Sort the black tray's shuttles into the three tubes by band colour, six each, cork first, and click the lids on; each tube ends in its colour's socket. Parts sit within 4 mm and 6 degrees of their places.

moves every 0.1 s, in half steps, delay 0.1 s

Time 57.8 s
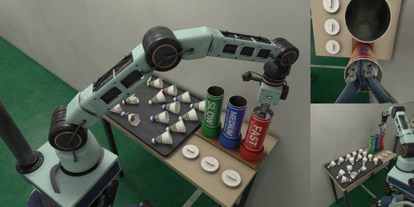C540 R587660405500600500541500591000e501574391

R500508500
R500508500
R500510500
R500510500
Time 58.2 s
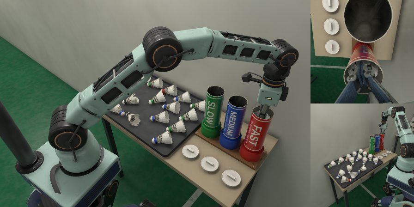C540 R587661405500600500541500591000e502574391

R500510500
R500510500
R500510500
R500510500
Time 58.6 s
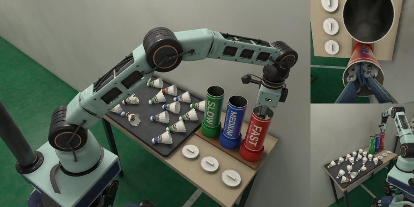C540 R587663405500600500541500591000e502574391

R500510500
R500510500
hold
hold
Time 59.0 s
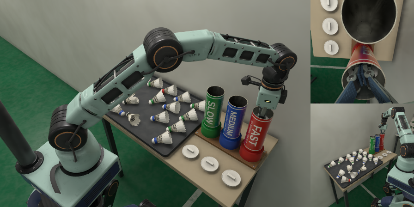C540 R587664405500600500541500591000e502575391

hold
hold
R500496500
R500494500
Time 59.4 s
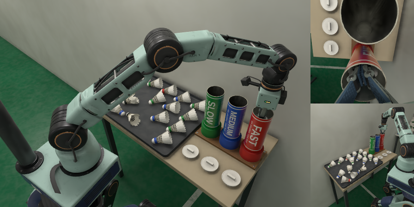C540 R587664405500600500541500591000e502575391

R500492500
R500488500
R500484500
R500478500
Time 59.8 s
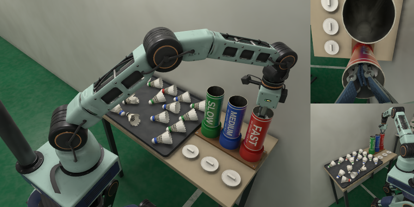C540 R586662405500600500541500591000e502574391

R500474500
R500472500
R500476500
R500478500
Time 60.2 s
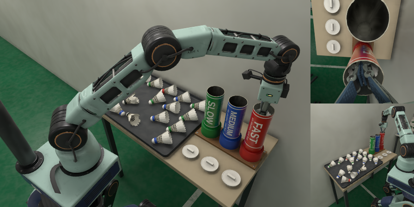C540 R587657405500600500541500591000e501573391

R500482500
R500486502
R500492502
R500494500
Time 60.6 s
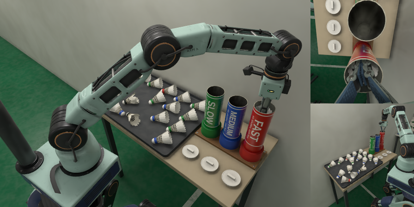C540 R586653406500600500541500591000e500572391

hold
hold
hold
hold
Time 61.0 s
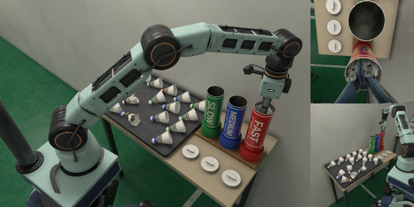C540 R586653405500600500541500591000e500572391

hold
hold
hold
hold
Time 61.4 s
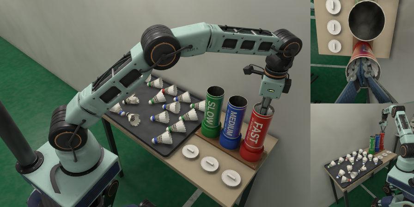C540 R586653405500600500541500591000e500572391

hold
hold
hold
hold
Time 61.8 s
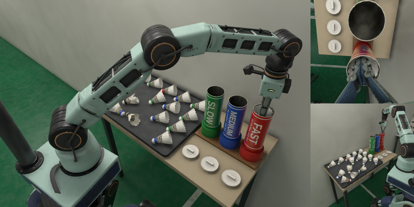C540 R586653405500600500541500591000e500572391

hold
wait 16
R500504500
R500508500
R500510500
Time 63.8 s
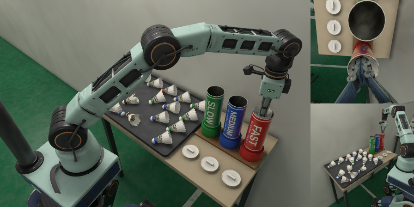C540 R586654405500600500541500591000e501573391

R500510500
R500510500
R500510500
R500510500
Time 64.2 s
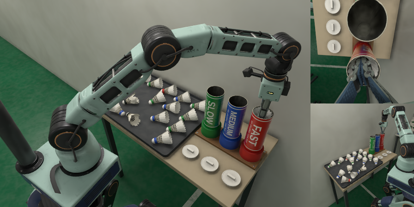C540 R587656405500600500541500591000e501573391

R500512500
R500498500
hold
hold
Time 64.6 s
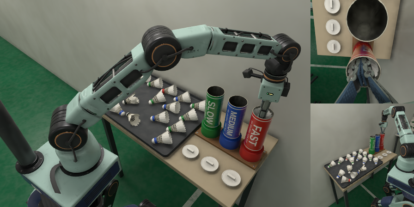C540 R587656405500600500541500591000e501573391

hold
R500500500
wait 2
R500502500
R500504500
R500506500
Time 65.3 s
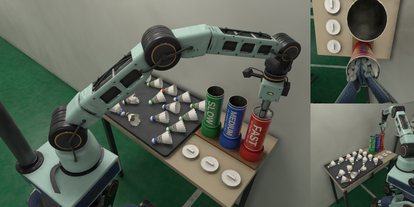C540 R587656405500600500541500591000e501573391

R500506500
R500506500
R500506500
R500506500
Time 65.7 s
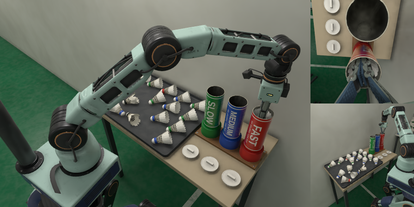C540 R587658405500600500541500591000e501573391

R500504500
R500504500
R500506500
R500506500
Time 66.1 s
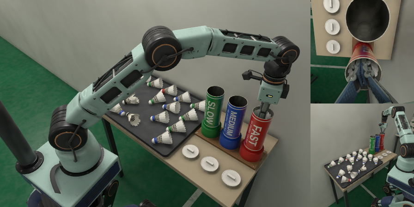C540 R586659405500600500541500591000e501573391

R500506500
R500506500
R500506500
R500504500
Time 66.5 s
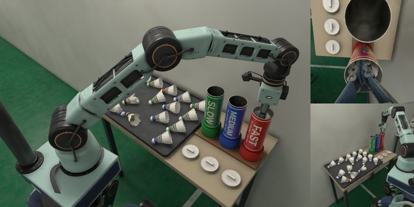C540 R587660405500600500541500591000e501574391

R500504500
R500506500
R500506500
R500506500
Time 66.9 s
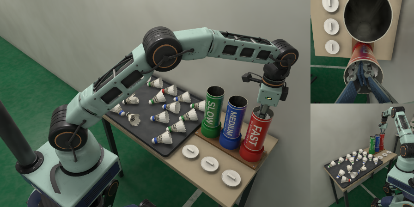C540 R587661405500600500541500591000e502574391

hold
R500502500
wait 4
R502500498
hold
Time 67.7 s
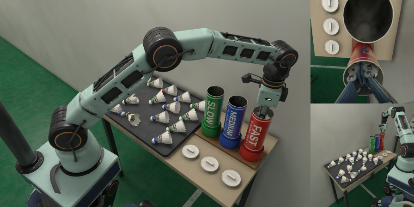C540 R587662405500600500541500591000e502574391

R504500498
hold
R504500498
hold
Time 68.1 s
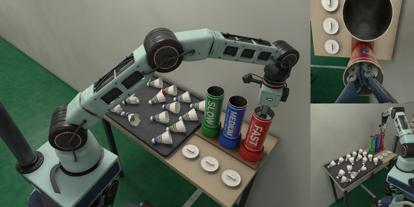C540 R587662405500600500541500591000e502575391

R504500498
R504500498
hold
R502500498
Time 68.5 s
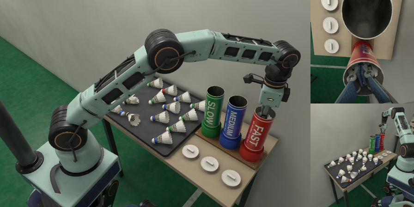C540 R588662405500600500541500591000e503576391

R504500498
R504500496
R504500498
R504500498
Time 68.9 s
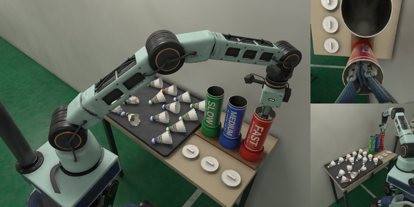C540 R589662404500600500541500591002e503576391

hold
R500500498500500500495
R500500500
hold
